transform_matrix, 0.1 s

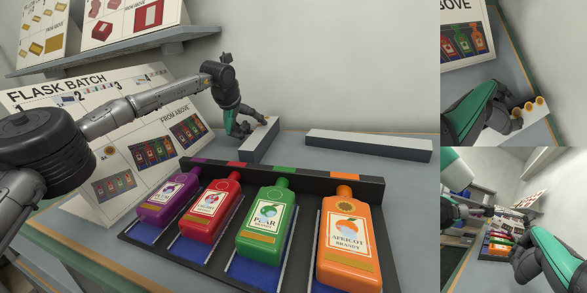R 444 -164 130, -18 70 -69, 33 71 62, 0, tips 21 44 80, 17 47 124, 6 44 75, -10 40 67, -22 39 60. L 791 243 53, 53 -58 -62, -16 -78 60, 26, tips 15 -19 124, 15 -76 125, 6 -44 74, -10 -40 66, -21 -39 60. Base. Head 29 7. Camera 244 44 274, 78 47 -42, 45 -88 -17
right matrix: -0.925 0.334 -0.181 0.444 0.118 0.706 0.699 -0.164 0.361 0.625 -0.692 0.130; gripper: 0.000; thumb: 0.021 0.044 0.080; index: 0.017 0.047 0.124; middle: 0.006 0.044 0.075; ring: -0.010 0.040 0.067; little: -0.022 0.039 0.060
left matrix: 0.835 -0.161 0.527 0.791 0.218 -0.781 -0.585 0.243 0.506 0.603 -0.617 0.053; gripper: 0.026; thumb: 0.015 -0.019 0.124; index: 0.015 -0.076 0.125; middle: 0.006 -0.044 0.074; ring: -0.010 -0.040 0.066; little: -0.021 -0.039 0.060
base: 0.000 0.000 0.000
head: 0.499 0.122

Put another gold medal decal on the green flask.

right thumb: 0.021 0.045 0.081; index: 0.018 0.047 0.124; middle: 0.006 0.043 0.075
left matrix: 0.835 -0.151 0.529 0.791 0.232 -0.776 -0.587 0.243 0.499 0.613 -0.612 0.058; gripper: 0.024; thumb: 0.014 -0.020 0.124; middle: 0.006 -0.043 0.074
